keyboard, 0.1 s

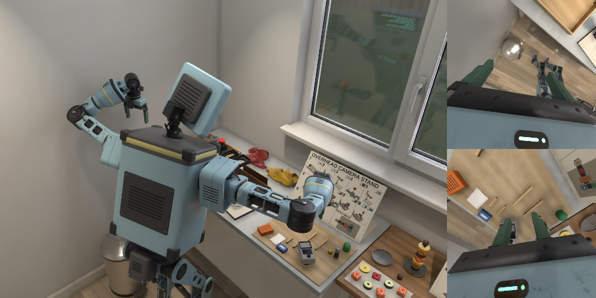R 415 1206 1271, 0 100 -1, 98 0 21, 42. L -456 964 1759, -1 100 1, 88 1 -47, 110. Base. Camera 1370, 0 55 83, 100 0 0

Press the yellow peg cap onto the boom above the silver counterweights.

R> d14 f10 s15 q1
